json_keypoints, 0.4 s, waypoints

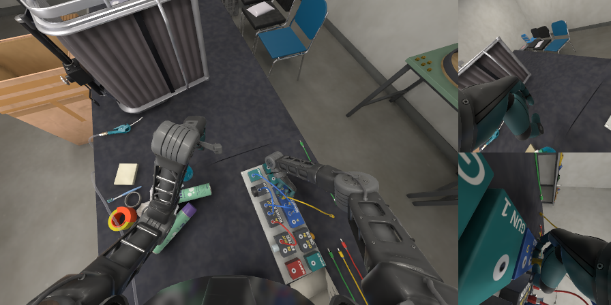R 275 -285 57, -82 24 -53, -29 -96 1, 2, tips 14 35 105, 22 57 109, 6 45 63, -11 44 55. L 450 90 419, 0 0 -100, -100 0 0, 11, tips 18 -28 106, 18 -65 107, 6 -43 75, -10 -41 66. Base. Head 0 69. Camera 216 0 896, 36 0 -93, 0 -100 0
{"right": {"points": [373.3, -313.2, 119.8, 278.5, -274.2, 56.4, 272.3, -294.8, 56.6], "thumb": [14.5, 34.6, 105.5], "index": [22.2, 57.2, 108.7], "middle": [6.4, 45.0, 62.7], "ring": [-10.8, 43.9, 55.2]}, "left": {"points": [450.2, 90.1, 538.9, 434.7, 90.1, 419.0, 465.6, 90.0, 418.9], "thumb": [17.5, -28.4, 106.3], "index": [17.6, -65.4, 107.4], "middle": [6.2, -43.1, 74.6], "ring": [-10.1, -40.8, 65.8]}, "base": [0.0, 0.0, 0.000], "head": [0.000, 1.200]}

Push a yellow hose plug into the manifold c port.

{"right": {"points": [373.5, -313.7, 112.6, 278.7, -275.3, 49.1, 273.0, -294.5, 49.2], "thumb": [19.6, 52.0, 96.0], "index": [22.7, 38.4, 95.9], "middle": [6.4, 45.0, 62.1], "ring": [-10.9, 43.9, 55.3]}, "left": {"points": [450.5, 90.8, 539.1, 434.7, 90.8, 419.1, 466.1, 90.8, 419.1], "thumb": [17.2, -27.8, 106.4], "index": [17.6, -65.4, 107.3], "middle": [6.2, -43.2, 74.7], "ring": [-10.1, -40.8, 65.9]}}
